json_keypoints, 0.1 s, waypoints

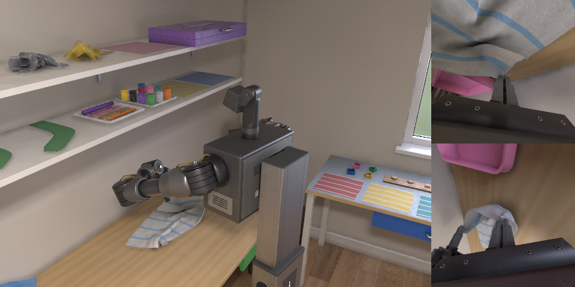R 443 -203 129, 42 32 -85, -69 -50 -53, 2. L 590 -32 125, 40 -41 -82, 71 70 0, 3. Base. Camera -748 1154 1152, 60 -71 -38, -76 -65 2
{"right": {"points": [392.2, -241.6, 230.4, 450.3, -197.6, 134.4, 435.0, -208.8, 122.7]}, "left": {"points": [541.5, 16.4, 223.4, 597.9, -24.1, 124.8, 581.4, -40.4, 124.8]}, "base": [0.0, 0.0, 0.000]}

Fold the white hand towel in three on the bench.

{"right": {"points": [386.3, -239.7, 233.2, 445.1, -197.2, 137.0, 431.0, -207.3, 126.1]}, "left": {"points": [537.3, 18.5, 227.2, 593.2, -23.0, 128.9, 577.8, -38.1, 128.8]}, "base": [-94.9, -4.6, 0.097]}
